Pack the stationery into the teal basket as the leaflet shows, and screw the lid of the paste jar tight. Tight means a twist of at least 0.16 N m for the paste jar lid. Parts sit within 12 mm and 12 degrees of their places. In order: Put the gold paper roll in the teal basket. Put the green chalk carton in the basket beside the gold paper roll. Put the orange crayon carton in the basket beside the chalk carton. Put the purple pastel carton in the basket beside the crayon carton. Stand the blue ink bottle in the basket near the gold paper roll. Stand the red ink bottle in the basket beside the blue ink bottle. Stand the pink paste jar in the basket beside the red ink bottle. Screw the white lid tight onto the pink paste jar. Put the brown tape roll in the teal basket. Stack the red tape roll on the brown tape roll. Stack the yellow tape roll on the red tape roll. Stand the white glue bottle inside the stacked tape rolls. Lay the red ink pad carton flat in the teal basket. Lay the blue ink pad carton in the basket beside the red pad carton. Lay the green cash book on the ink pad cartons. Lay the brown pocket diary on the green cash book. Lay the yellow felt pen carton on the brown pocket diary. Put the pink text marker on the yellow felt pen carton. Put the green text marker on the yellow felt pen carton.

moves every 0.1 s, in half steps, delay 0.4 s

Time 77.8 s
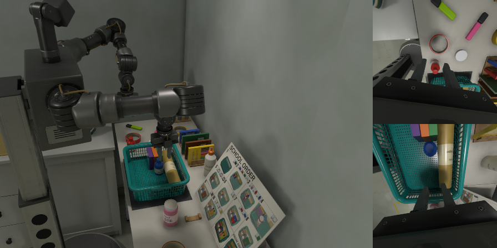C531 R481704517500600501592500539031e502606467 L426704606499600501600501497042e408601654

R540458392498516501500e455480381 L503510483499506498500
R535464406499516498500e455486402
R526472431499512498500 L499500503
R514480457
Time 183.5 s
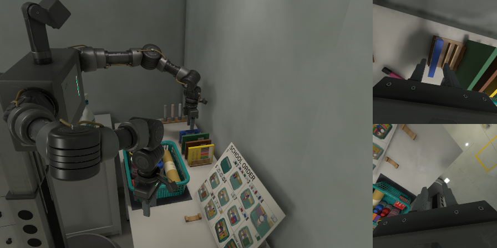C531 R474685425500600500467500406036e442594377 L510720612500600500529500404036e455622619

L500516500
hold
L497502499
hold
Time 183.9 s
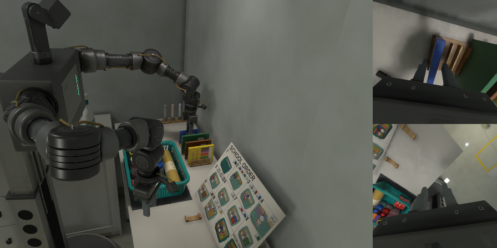C531 R474685425500600500467500406036e442594377 L510728612500600500528500404036e456628617

L500500500
hold
L500500500500500500472
hold
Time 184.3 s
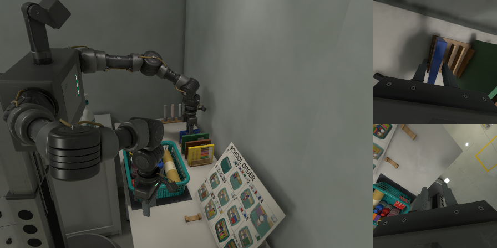C531 R474685425500600500467500406036e442594377 L509730612500600500528500404036e456629616

hold
hold
hold
hold
hold
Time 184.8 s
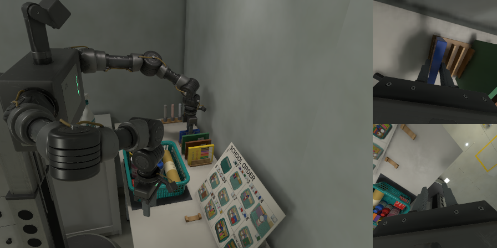C531 R474685425500600500467500406036e442594377 L509730612500600500528500404025e456629616

hold
L500492500
L500482500
L500460500
L500438500
L503410501
L499396498
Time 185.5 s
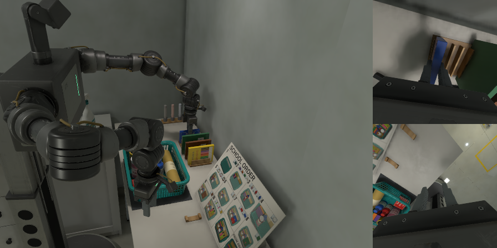C531 R474685425500600500467500406036e442594377 L510729612500600500528500404017e456629617

L495386494499504503500
L489390483500510504500e491420509
L480412452497524508500e498432492
L471442421496538511500e510450470
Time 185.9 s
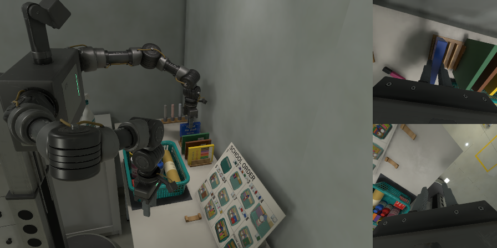C531 R474685425500600500467500406036e442594377 L510715612500600500528500404017e455621620

L464474397494548514500
L458494391492552515500
L454508387489552514500
L455510388488550513500
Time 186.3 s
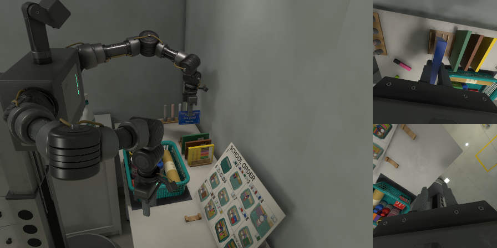C531 R474685425500600500467500406036e442594377 L507695606497600499517499401017e453606622

L456508390488550513500
L456504392486552512500
L456504392486552512500
L456504390484550513500
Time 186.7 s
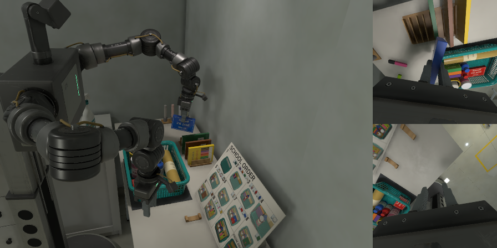C531 R474685424500600500467500406036e442594377 L499694583487599497481494402017e457602614

L454504387483550511500
L453504385480550510500
L453506385479548511500
L454510387479548511500
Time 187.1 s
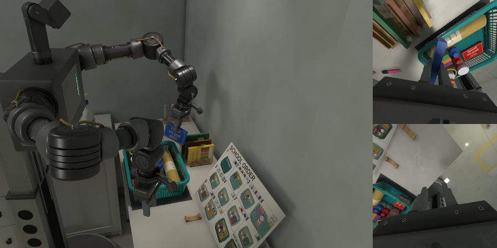C531 R474685425500600500467500406036e442594377 L490696561477597494448483416017e461603602

L456522390478546509500
L460536399479544508500
L469560421481534507500
L478580444485526505500
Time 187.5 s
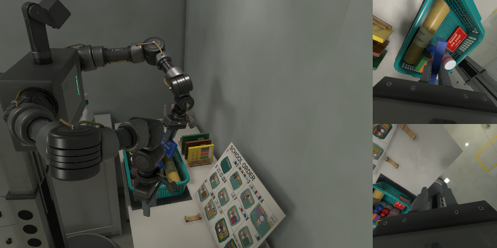C531 R474685425500600500467500406036e442594377 L480697538467594491425468442017e464605588

L489590470490514503500
L498584487
L502564499499500498500
L499542503
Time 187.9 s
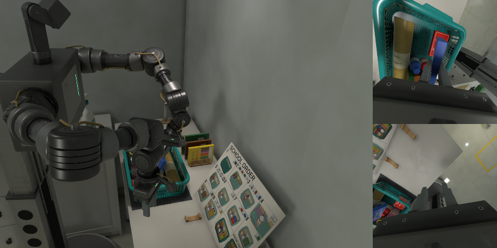C531 R474685424500600500467501406036e442594377 L473706519459590489415457470017e465612571

L498520501
L498506501
hold
hold
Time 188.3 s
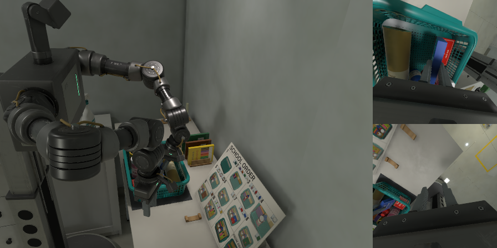C531 R474685425500600500467500406036e442594377 L472721516457590488414456475017e464624564

hold
L503504501
L507512501
L504522500
L502528499
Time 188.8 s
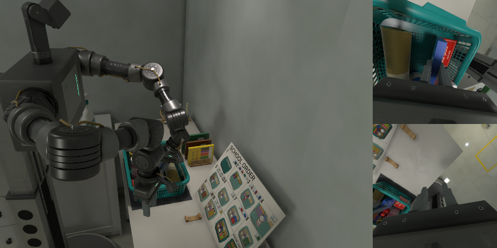C531 R474685425500600500467500406036e442594377 L472723516458590488414456475017e464626564

L498530501
L498524501
L499514498
L501506497
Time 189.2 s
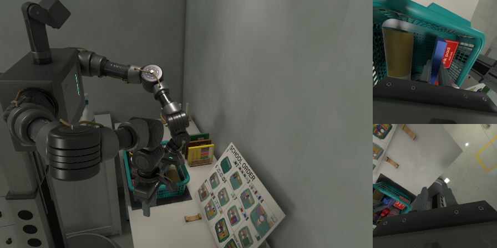C531 R474685424500600500467500406036e442594377 L473726516458590488414456475017e463628562

L500506500
hold
hold
L502500499500500500500
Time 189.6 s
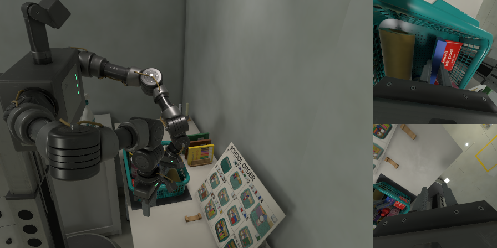C531 R474685425500600500467500406036e442594377 L473730516457590488414456475017e463631561

hold
hold
hold
hold
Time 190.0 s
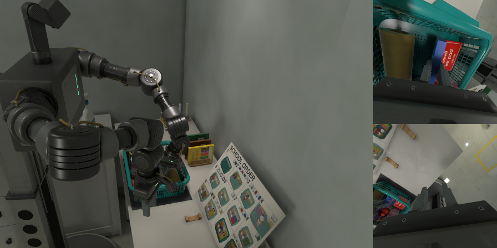C531 R474685425500600500467500406036e442594377 L473730516457590488414455475017e463631561

hold
hold
hold
hold
L500500500500500500529
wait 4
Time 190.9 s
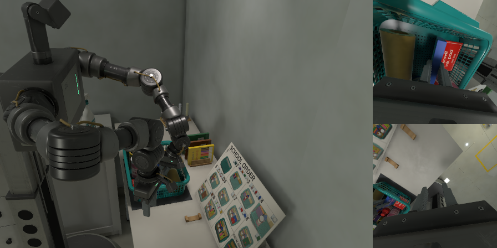C531 R474685425500600500467500406036e442594377 L473730516457590488414456475017e463631561

hold
L501502502
L504506503502500499500
L508508503
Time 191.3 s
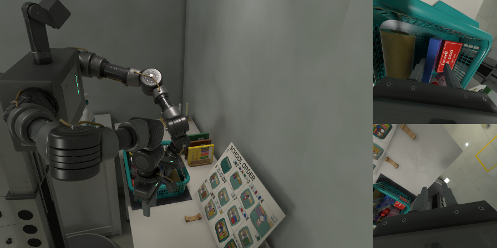C531 R474685424500600500467500406036e442594377 L473730516457590488414456475046e463631560

L513502504
L515498503
L511496504
L501496502
L497498499
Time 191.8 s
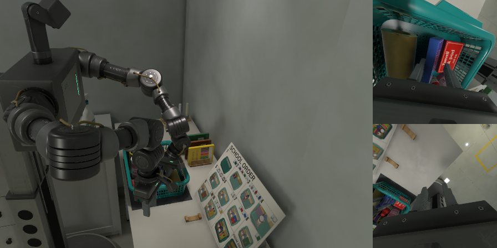C531 R474685425500600500467500406036e442594377 L474731516458590488414456475046e462632559

hold
L500502500
L506504504
L506504504
